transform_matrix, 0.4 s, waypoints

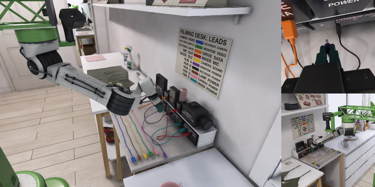R 909 21 864, 42 1 -91, 2 -100 0, 11. Base. Camera 473 -799 1492, 30 82 -48, 94 -35 -1
matrix: 0.907 0.021 0.421 0.909 0.020 -1.000 0.008 0.021 0.421 0.001 -0.907 0.864; gripper: 0.011
base: 0.000 0.000 0.000

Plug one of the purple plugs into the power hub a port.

matrix: 0.907 0.005 0.422 0.936 0.005 -1.000 0.002 0.024 0.422 0.000 -0.907 0.847; gripper: 0.000
